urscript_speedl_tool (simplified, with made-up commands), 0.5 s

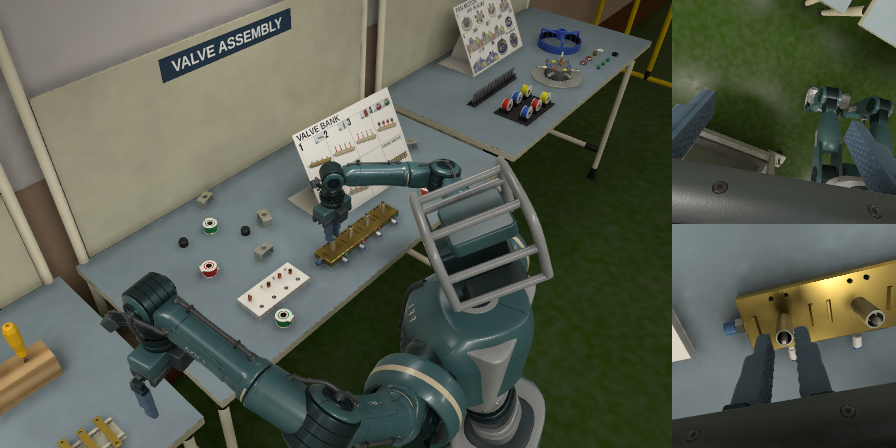R -11 1140 1253, 0 100 0, 67 0 74, 19. L -267 851 570, 0 100 0, 48 0 88, 110. Base. Camera 2039, 0 66 75, 100 0 0

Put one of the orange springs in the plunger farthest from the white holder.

right: speedl(in_tool([0.033, -0.173, -0.012, 0.00, 0.00, -0.72]), a=5)
right: rq_move(200)
left: speedl(in_tool([0.000, 0.000, 0.000, 0.00, 0.00, 0.00]), a=5)
left: rq_move(0)
set_base([0.000, 0.000, 0.000])
